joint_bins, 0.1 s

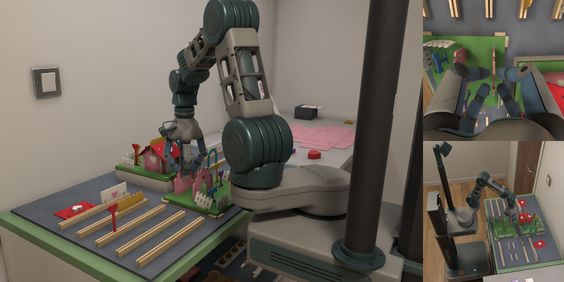R joints -52 79 16 112 -1 51 18, 483 -31 100, 2 0 -100, 71 -70 1, 26, tips 0 -23 157, 23 0 157, 0 22 157, -22 0 157. Torso joints 597. Base. Camera -152 761 470, 54 -80 -27, -83 -56 0

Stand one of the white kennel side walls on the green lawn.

128 128 128 128 128 128 128 42 128 128 128 128 128 128 128 128 128 128 128 128 128 128 128 128
